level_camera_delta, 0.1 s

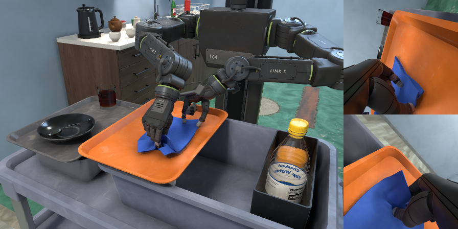R -28 376 604, -3 100 4, -45 2 -89, 0, tips 13 34 102, 14 48 104, 6 38 53, -8 35 47, -18 35 43. L 60 374 725, -24 86 -44, 88 1 -47, 20, tips 13 -17 104, 12 -62 105, 5 -37 62, -8 -34 55, -17 -33 50. Camera 1291, 0 43 90, 100 0 0

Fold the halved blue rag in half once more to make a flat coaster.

R500491502500500500500t503519491i504479490m500500500r500500500l500500500 L504481496500500500504t500505500i500496500m500500500l500500500
